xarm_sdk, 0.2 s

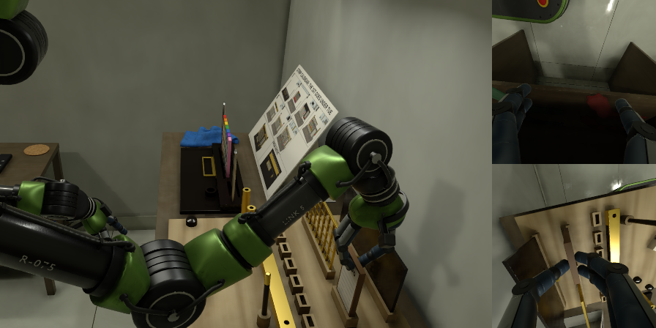R 693 -63 938, -9 10 -99, -99 11 10, 8, tips 0 -15 146, 12 9 147, -12 12 147. L 232 295 682, 48 0 -88, 0 100 -1, 126, tips 0 72 146, 12 -71 147, -12 -71 147. Base. Camera 384 -592 1423, 16 86 -48, 99 -14 7
right.set_servo_cartesian([693.4, -62.6, 937.5, 174.3, 5.1, -97.0])
right.set_gripper_position(53)
right.move_thumb(0.0, -14.6, 145.7)
right.move_index(11.5, 9.3, 147.0)
right.move_middle(-11.5, 11.5, 147.4)
left.set_servo_cartesian([231.7, 295.1, 681.9, -179.7, 28.6, -179.6])
left.set_gripper_position(847)
left.move_thumb(0.0, 71.9, 145.5)
left.move_index(11.5, -70.9, 146.7)
left.move_middle(-11.5, -70.7, 146.5)
base.move(0.0, 0.0, 0.0)

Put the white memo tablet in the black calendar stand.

right.set_servo_cartesian([693.4, -62.6, 937.3, 174.2, 5.1, -97.0])
right.set_gripper_position(0)
right.move_thumb(0.0, -11.6, 144.6)
right.move_index(11.5, 7.3, 146.0)
right.move_middle(-11.5, 7.5, 146.4)
left.set_servo_cartesian([231.8, 294.9, 681.9, -179.7, 28.6, -179.6])
left.set_gripper_position(845)
left.move_thumb(0.0, 71.8, 145.1)
left.move_index(11.5, -70.3, 146.9)
left.move_middle(-11.5, -70.5, 147.0)
base.move(0.0, -0.1, 0.0)
